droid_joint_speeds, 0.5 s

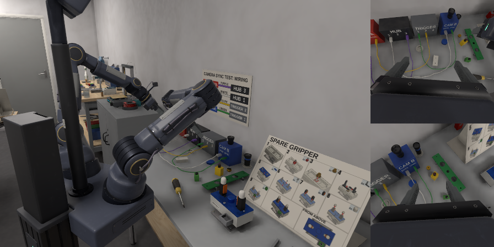R joints 17 47 59 102 88 -97 119, 516 -192 1092, 38 -51 -77, -80 -60 1, 66. L joints -36 19 -24 107 24 23 130, 526 56 1149, 53 -45 -72, -64 -77 0, 110. Torso joints 590. Base. Camera -445 -787 1497, 78 55 -30, 58 -81 0

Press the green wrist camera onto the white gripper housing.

[-0.22, 0.33, -0.21, -0.23, -0.23, 0.12, -0.02, 0.40, 0.00, 0.00, 0.00, 0.00, 0.00, 0.00, 0.00, 0.00, 0.000, 0.000, 0.000, 0.000]
